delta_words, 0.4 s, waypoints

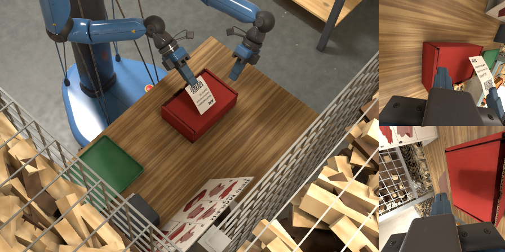R 69 1537 1021, 59 57 -57, -41 82 40, 0. L 218 1594 1086, -38 81 -45, -59 -59 -55, 0. Base. Camera 2503, 3 87 48, 100 -4 0

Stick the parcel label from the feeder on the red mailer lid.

R right 9 down 42 away 17 tipnear 2 ccw 1 tipright 3 close 1 L right 0 B500500500
